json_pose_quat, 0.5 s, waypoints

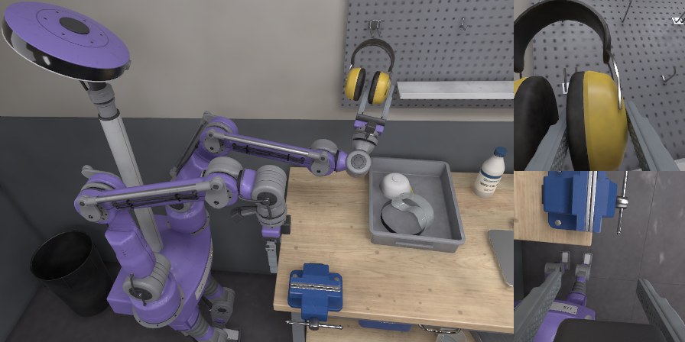R 380 -177 317, 0 0 -100, 0 -100 0, 80. L 646 275 524, 25 78 57, 97 -24 -9, 51. Camera 485 -720 1109, -17 72 -68, 99 15 -9
{"right": {"position": [0.380, -0.177, 0.317], "rotation": [0.000, 1.000, 0.000, 0.002], "gripper": 0.080}, "left": {"position": [0.646, 0.275, 0.524], "rotation": [0.561, -0.391, -0.252, -0.685], "gripper": 0.051}}

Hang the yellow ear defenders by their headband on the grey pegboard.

{"left": {"position": [0.645, 0.282, 0.541], "rotation": [0.604, -0.358, -0.313, -0.639], "gripper": 0.034}}
